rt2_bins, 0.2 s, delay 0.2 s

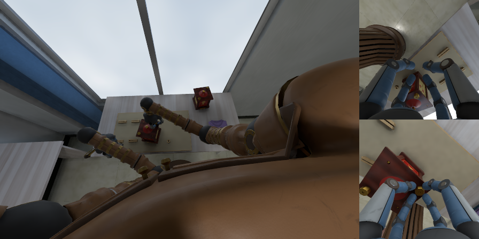R 549 23 943, 0 0 -100, -50 -87 0, 31, tips 0 -25 178, 25 1 178, 0 26 178, -25 1 178. L 431 340 996, 0 0 -100, 29 96 0, 36, tips 0 27 178, 28 0 179, 0 -28 179, -27 0 179. Camera 94 -21 1849, 41 -15 -90, -35 -94 0

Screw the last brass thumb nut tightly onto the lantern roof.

0 128 128 128 128 128 176 210 128 128 128 129 128 128 128 128 128 128 128 128 128 128 128 128 128 128 209 128 128 128 128 128 128 128 128 128 128 128 128
